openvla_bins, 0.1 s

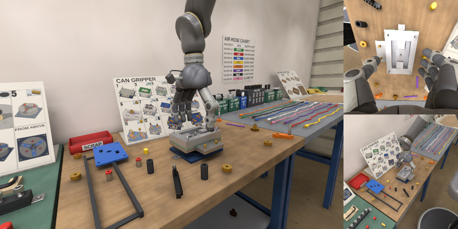R 77 18 511, 6 97 22, -54 -16 83, 108, tips 0 -67 176, 30 64 178, 0 64 178, -30 64 178. Base. Camera 241, -6 -97 -22

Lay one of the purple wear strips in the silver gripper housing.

128 127 128 128 128 128 182 128 128 128 128 128 128 128 128 128 128 128 128 128 128 128
